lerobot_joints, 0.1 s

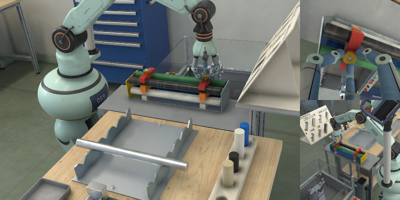R joints -1 39 71 0 64 -168, 606 10 1034, 0 0 -100, -98 19 0, 27, tips 0 -21 147, 18 11 147, -19 11 147. Torso joints 312. Base. Camera 1012 -1211 1687, -41 76 -50, 90 42 -11
{"j1.pos": -1.0, "j2.pos": 39.4, "j3.pos": 71.4, "j4.pos": -0.1, "j5.pos": 64.3, "j6.pos": -168.1, "grip.pos": 19, "thumb_x.pos": 0.0, "thumb_y.pos": -21.3, "thumb_z.pos": 147.0, "index_x.pos": 18.2, "index_y.pos": 11.0, "index_z.pos": 147.0, "middle_x.pos": -18.5, "middle_y.pos": 10.6, "middle_z.pos": 147.0, "t1.pos": 312.2, "forward.pos": 0.0, "left.pos": 0.0, "turn_left.pos": 0.0}

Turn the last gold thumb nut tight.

{"j1.pos": -1.0, "j2.pos": 39.5, "j3.pos": 71.4, "j4.pos": -0.1, "j5.pos": 64.3, "j6.pos": -164.7, "grip.pos": 6, "thumb_x.pos": 0.0, "thumb_y.pos": -9.3, "thumb_z.pos": 140.4, "index_x.pos": -1.0, "index_y.pos": -0.1, "index_z.pos": 136.9, "middle_x.pos": 0.6, "middle_y.pos": -0.5, "middle_z.pos": 136.9, "t1.pos": 312.2, "forward.pos": -0.1, "left.pos": 0.0, "turn_left.pos": 0.0}
